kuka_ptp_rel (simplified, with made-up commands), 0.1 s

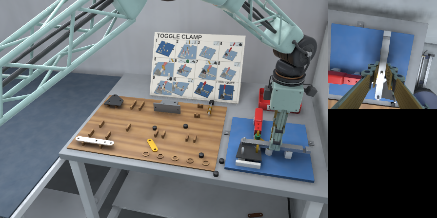R joints 81 58 71 1 52 41, 189 -954 63, 1 1 -100, -84 54 0, 22. Torso joints 154. Base. Camera -472 -406 744, 81 -20 -55, -28 -96 -6

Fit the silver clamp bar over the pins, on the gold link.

GRIP(36.6)
